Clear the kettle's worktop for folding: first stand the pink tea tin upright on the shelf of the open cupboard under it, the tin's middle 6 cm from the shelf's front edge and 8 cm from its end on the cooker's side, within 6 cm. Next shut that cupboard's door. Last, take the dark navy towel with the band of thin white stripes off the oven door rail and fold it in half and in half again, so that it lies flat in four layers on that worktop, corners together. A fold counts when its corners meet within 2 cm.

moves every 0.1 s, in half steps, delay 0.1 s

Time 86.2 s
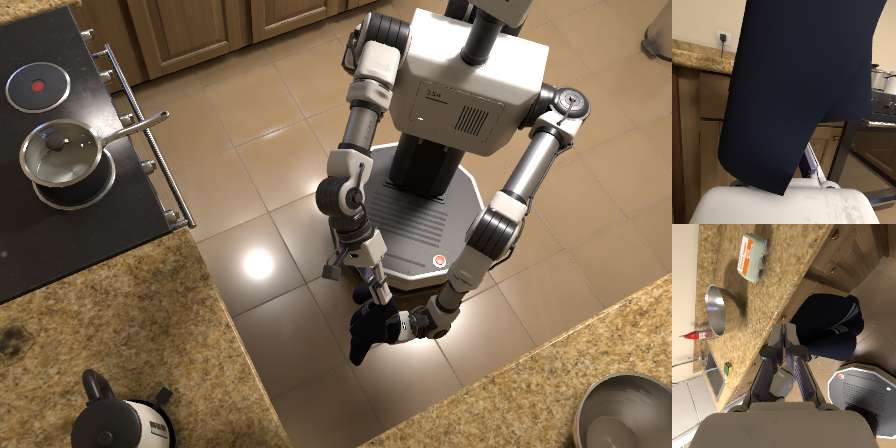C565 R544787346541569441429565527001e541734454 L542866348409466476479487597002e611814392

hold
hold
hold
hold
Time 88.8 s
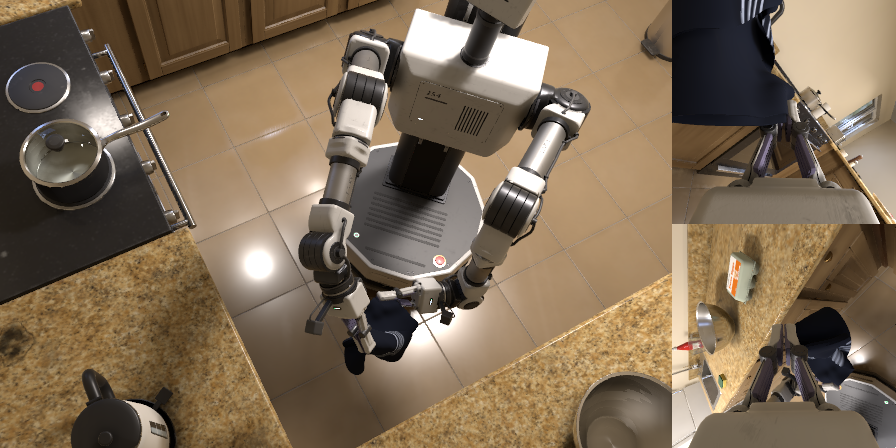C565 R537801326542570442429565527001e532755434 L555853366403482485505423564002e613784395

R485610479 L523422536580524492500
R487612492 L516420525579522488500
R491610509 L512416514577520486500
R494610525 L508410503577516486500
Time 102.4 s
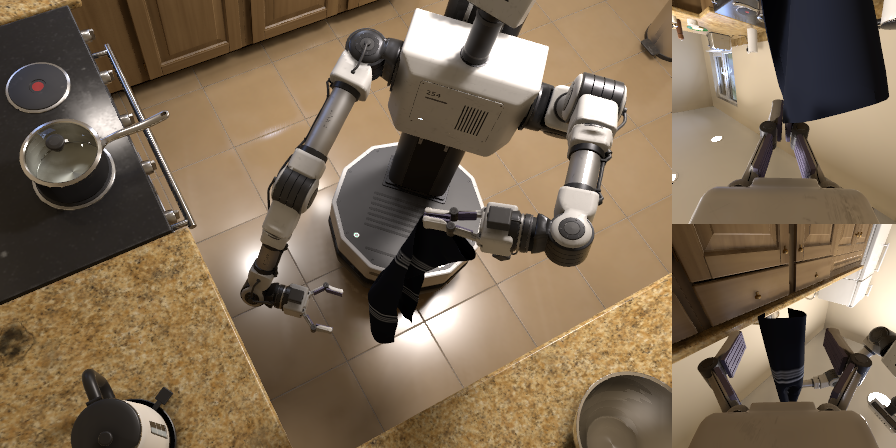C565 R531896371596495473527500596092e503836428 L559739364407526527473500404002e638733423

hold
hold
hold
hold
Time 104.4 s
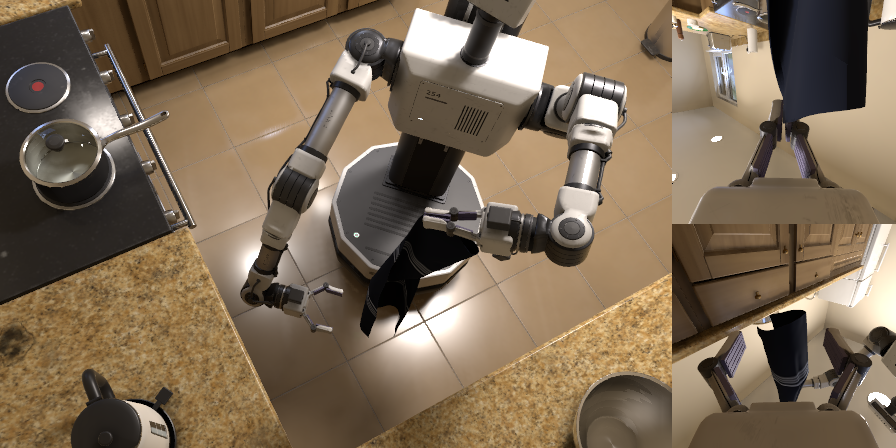C565 R531896370596495473527500596092e503836428 L559739364407526527473500404002e638733423

hold
hold
hold
hold
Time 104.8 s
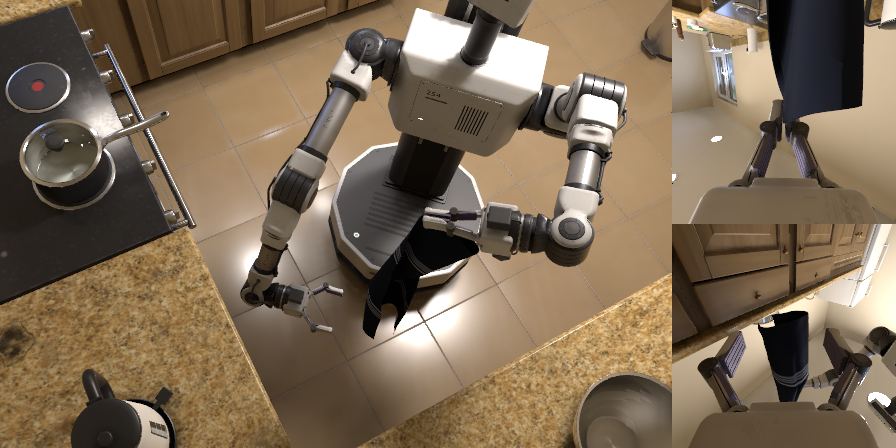C565 R531896371596495473527500596092e503836428 L559739364407526527473500404002e638733423

hold
hold
hold
hold
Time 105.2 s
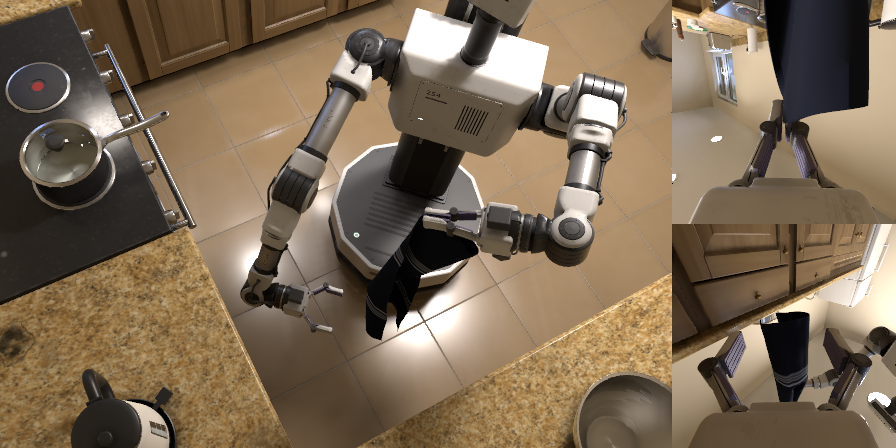C565 R531896370596495473527500596092e503836428 L559739364407526527473500404002e638733423

hold
hold
hold
hold
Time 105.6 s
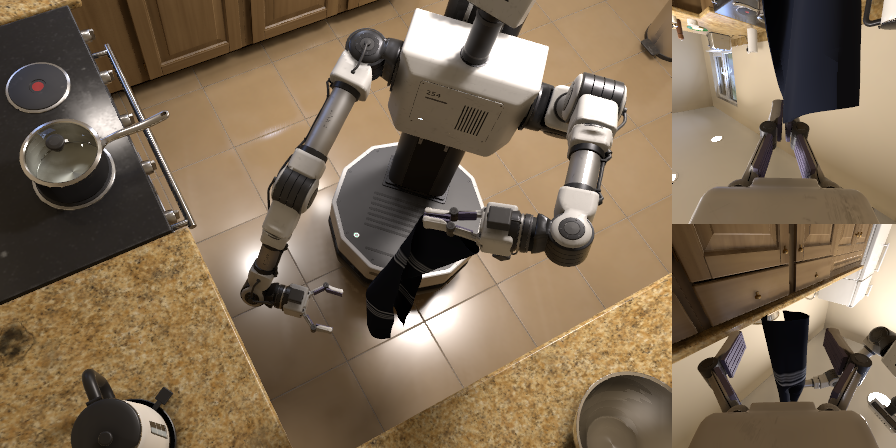C565 R531896370596495473527500596092e503836428 L559739364407526527473500404002e638733423

hold
hold
hold
hold
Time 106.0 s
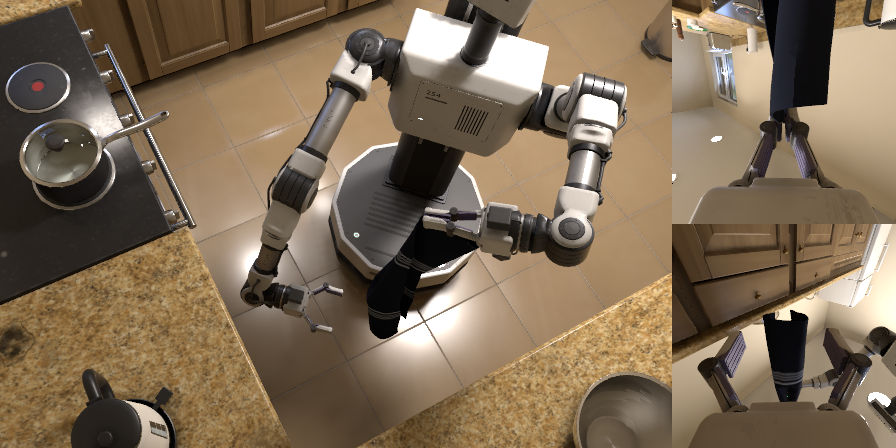C565 R531896370596495473527500596092e503836428 L559739364407526527473500404002e638733423

hold
hold
hold
hold
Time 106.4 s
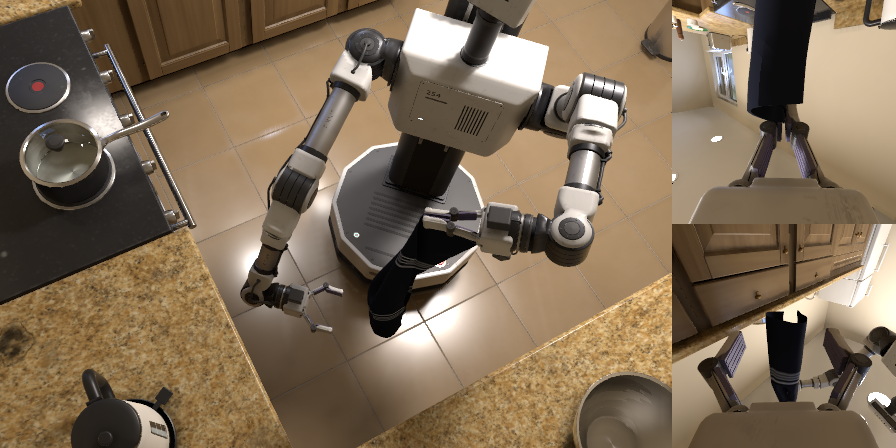C565 R531896370596495473527500596092e503836428 L559739364407526527473500404002e638733423

hold
hold
hold
hold
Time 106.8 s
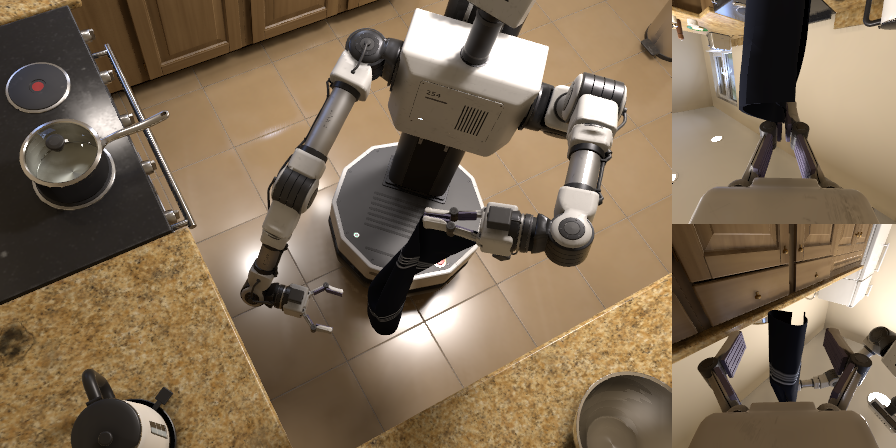C565 R531896370596495473527500596092e503836428 L559739364407526527473500404002e638733423

hold
hold
hold
hold
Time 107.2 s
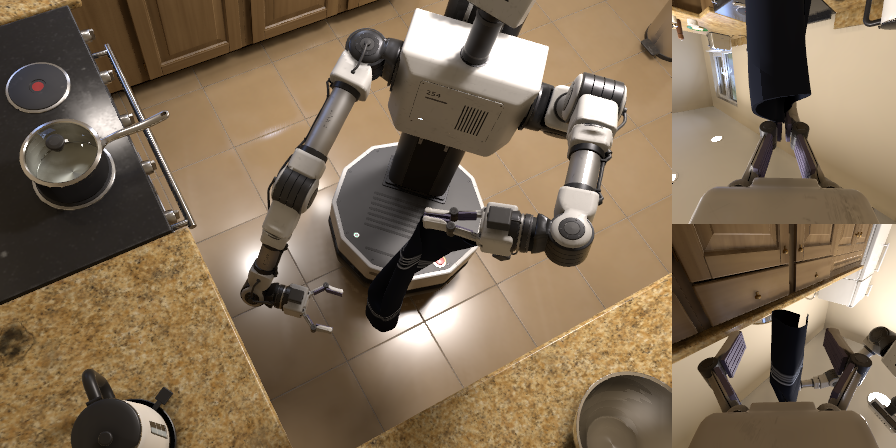C565 R531896370596495473527500596092e503836428 L559739364407526527473500404002e638733423

hold
hold
hold
hold
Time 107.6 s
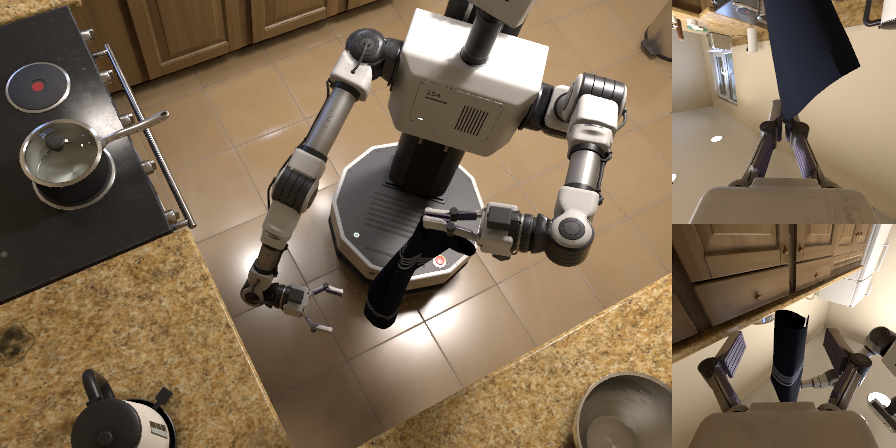C565 R531896371596495473527500596092e503836428 L559739364407526527473500404002e638733423

hold
hold
hold
hold
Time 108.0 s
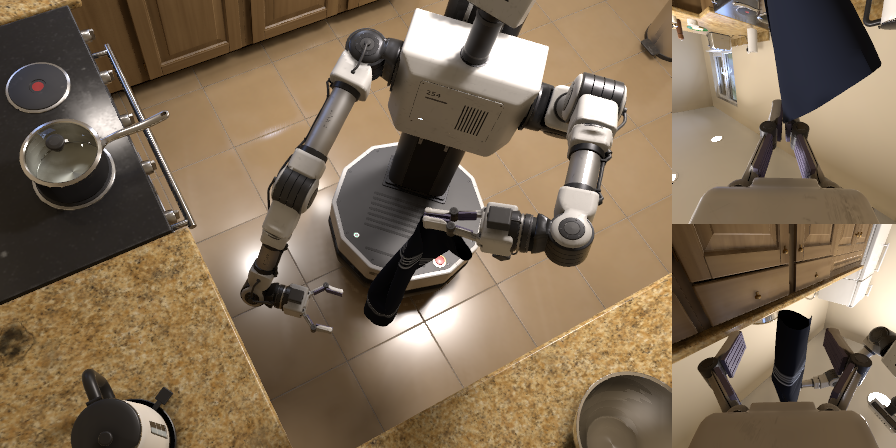C565 R531896370596495473527500596092e503836428 L559739364407526527473500404002e638733423

hold
hold
hold
hold
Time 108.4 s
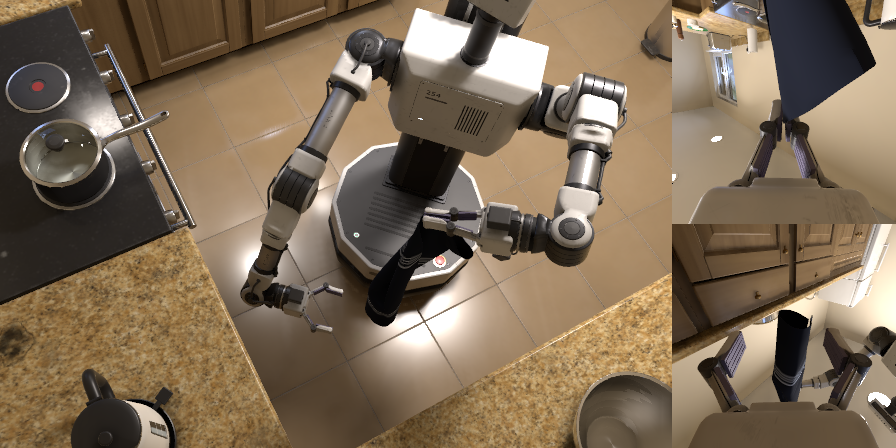C565 R531896371596495473527500596092e503836428 L559739364407526527473500404002e638733423

hold
hold
hold
hold
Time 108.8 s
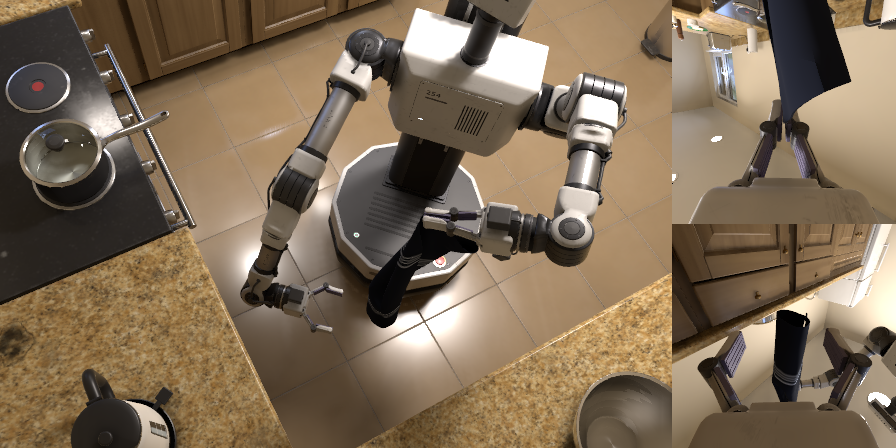C565 R531896371596495473527500596092e503836428 L559739364407526527473500404002e638733423

hold
hold
hold
hold
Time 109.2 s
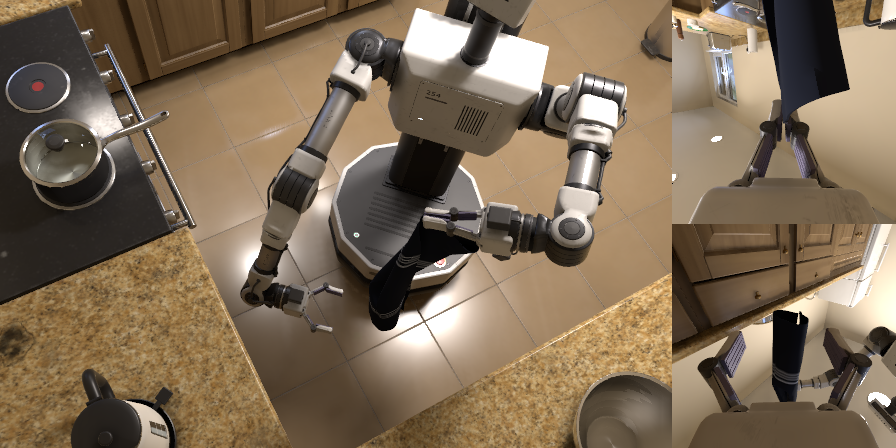C565 R531896370596495473527500596092e503836428 L559739364407526527473500404002e638733423

hold
hold
hold
hold
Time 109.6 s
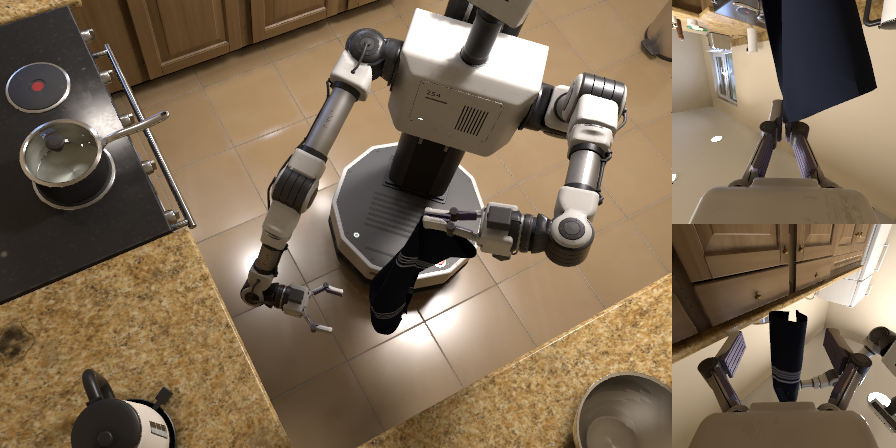C565 R531896371596495473527500596092e503836428 L559739364407526527473500404002e638733423

hold
hold
hold
hold
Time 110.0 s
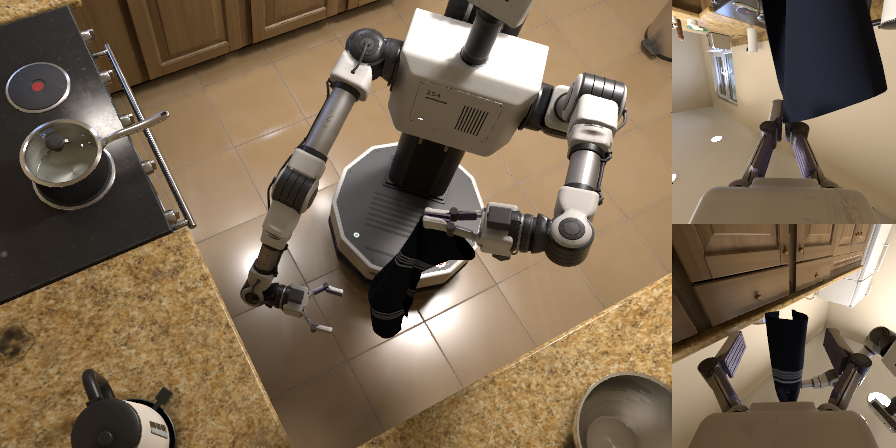C565 R531896371596495473527500596092e503836428 L559739364407526527473500404002e638733423

hold
hold
hold
hold
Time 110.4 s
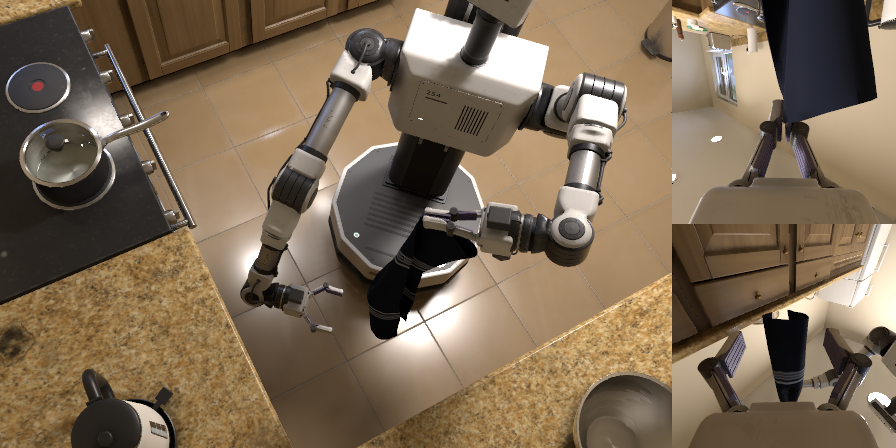C565 R531896371596495473527500596092e503836428 L559739364407526527473500404002e638733423

hold
hold
hold
hold
